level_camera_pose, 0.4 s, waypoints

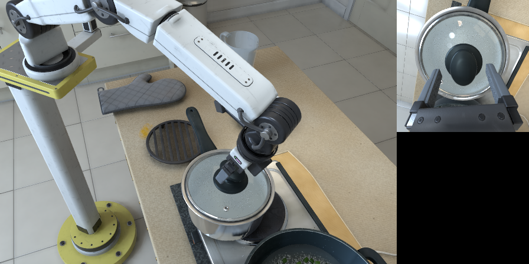R 72 546 438, -26 93 27, 72 0 69, 68. Camera 783, 0 71 70, 100 0 0
R518636359474593527572500569068

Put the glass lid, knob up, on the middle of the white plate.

R517641361474593527572500569068
